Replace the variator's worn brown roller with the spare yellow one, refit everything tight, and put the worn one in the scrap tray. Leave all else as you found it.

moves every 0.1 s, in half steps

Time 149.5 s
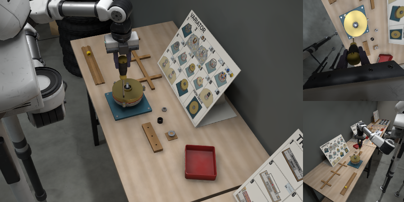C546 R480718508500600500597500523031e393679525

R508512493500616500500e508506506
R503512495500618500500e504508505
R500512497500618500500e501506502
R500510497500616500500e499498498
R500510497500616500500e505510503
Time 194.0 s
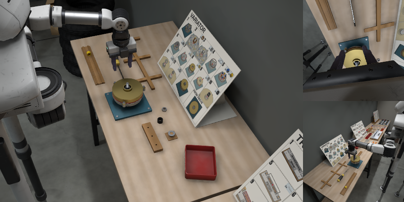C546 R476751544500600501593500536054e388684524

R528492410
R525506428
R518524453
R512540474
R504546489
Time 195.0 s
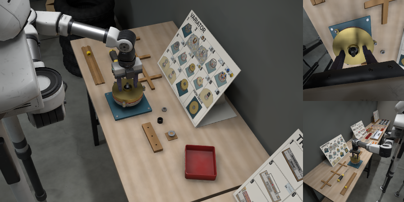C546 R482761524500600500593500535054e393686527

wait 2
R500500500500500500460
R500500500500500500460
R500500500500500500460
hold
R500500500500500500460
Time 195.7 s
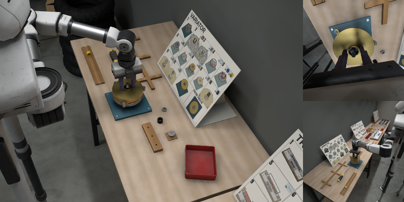C546 R482761524500600500593500536038e393687527

R500500500500500500462
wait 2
R500498500
R500496500
R498494501
R498492501
R500492500
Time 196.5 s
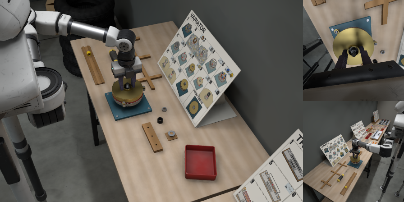C546 R482760524500600500593500536037e393686527

R502492499
R502490499
R501488502
R501490502
hold
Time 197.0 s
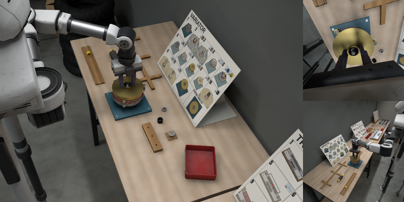C546 R482757524500600500593500536037e393685526

hold
hold
R500484500
R501468502
R500446503
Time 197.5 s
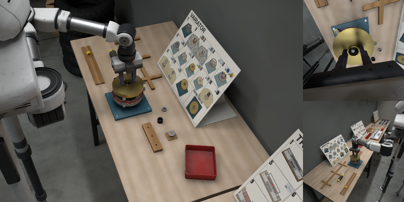C546 R483753525500600500593500536037e393683526

R498436504
R500442518
R501462541
R505480573
R509492598
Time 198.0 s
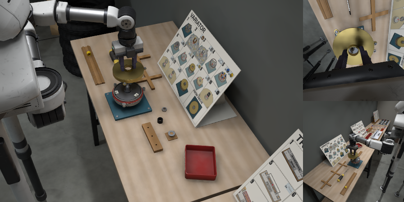C546 R483742536500600499593500536037e393680525

R508504610
R505514612
R506528614
R510540613
R513544610
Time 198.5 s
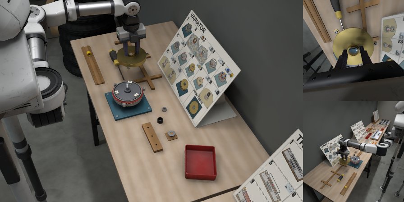C546 R485747563500600499593500536037e401687529

R512542609
R508542607
R507542605
R506540601
R508538588
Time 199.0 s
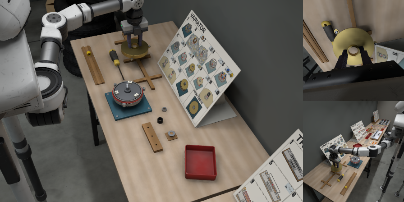C546 R487759593500600499593500536037e417696534

R508542564
R507544539
R504538517
R502524506501500502500
R500510500
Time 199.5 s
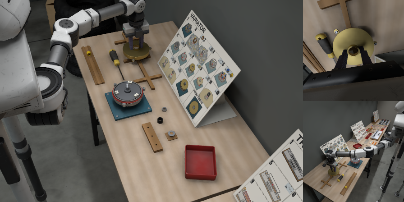C546 R488768600499600500593501536037e426703535

R502502499
hold
hold
R500508500
R499516498
R499522498
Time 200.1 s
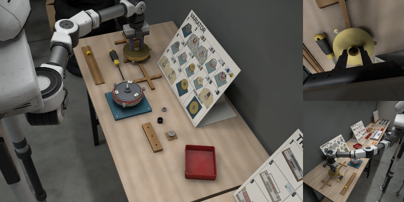C546 R488770600499600500593501536037e426704535

R498522501
R498518501
R500512500
hold
hold
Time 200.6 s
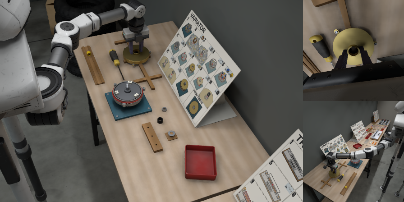C546 R488775600499600500593501536037e426706535

hold
R500500500500500500514
R500500500500500500513
hold
hold
R499492498
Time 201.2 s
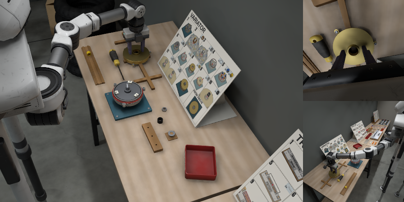C546 R488775600499600500593501536050e426706535

R499478496
R497466484
R494460463
R492458436
R492462409
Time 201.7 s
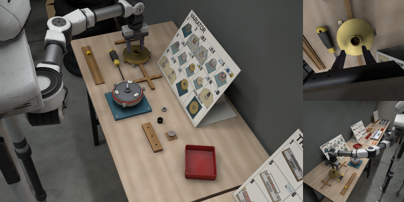C546 R487767595499600500593500536050e418700534

R491464389
R492462377
R492460377
R494462381
R491466383
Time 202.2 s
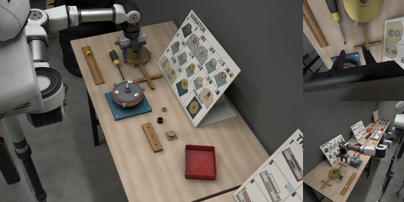C546 R485756562500600501593500536050e401690530

R487468381
R487474381
R493482385
R496494398
R496506419
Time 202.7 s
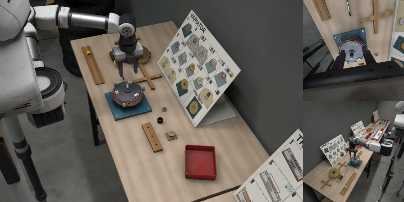C546 R483751532499600501593500536050e393683526

R495522446
R499540472
R501550489
R503550495
R503540497
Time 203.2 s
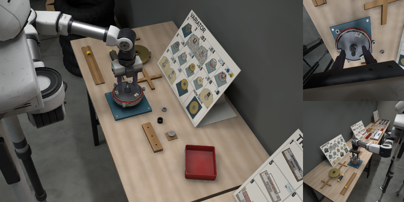C546 R482760524499600500593501536050e393687527

R503526500
R501512502
R501504502
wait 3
R500500500500500500460
R500500500500500500460
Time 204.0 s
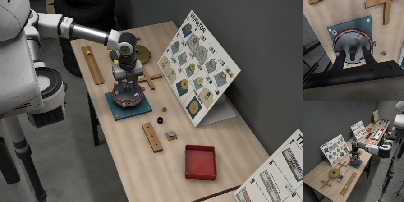C546 R483764524499600500593501536050e394689528

R500500500500500500460
hold
R499500498500500500460
R500500500502500499470
hold
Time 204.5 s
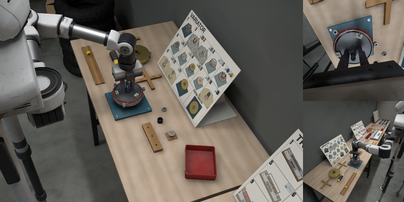C546 R482764524499600500593501536028e394689528

hold
R503492500
R503478500
R503454500
R504432499
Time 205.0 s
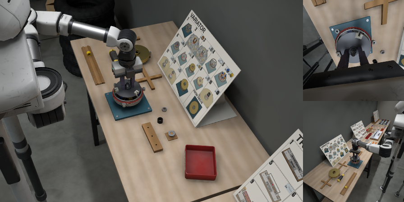C546 R482758524499600500593500536027e393687527

R508428506
R510440521
R520464544
R531484569
R539508588
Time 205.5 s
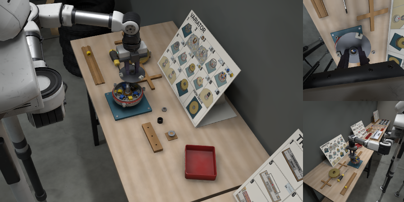C546 R488747535500600500593500536027e397682527

R543530595500500500500
R543546595
R542554591
R538558584
R533560575
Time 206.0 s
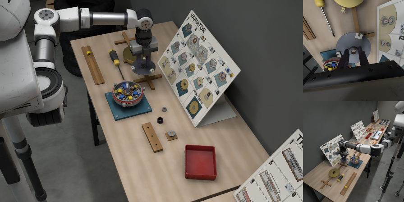C546 R498761559499600499593501536027e411692533

R524558558
R514556538
R504546520
R501532507
R498516501
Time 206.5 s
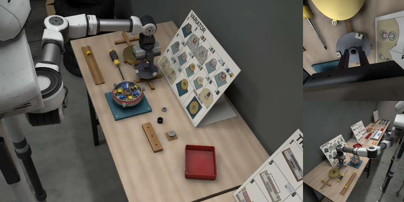C546 R501773566500600500593500536027e417700534

hold
hold
hold
R500506500
R500514500
R500520500
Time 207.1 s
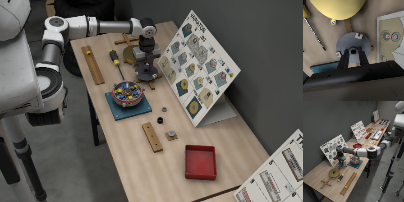C546 R501775566500600500593500536027e417701534

R502520499
R502518499
R500512500
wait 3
R500502500500500500515
R500500500500500500513
hold
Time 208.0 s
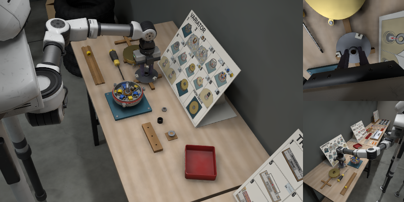C546 R501779566499600500593501536027e418703535

hold
hold
hold
R500494500
R502480499
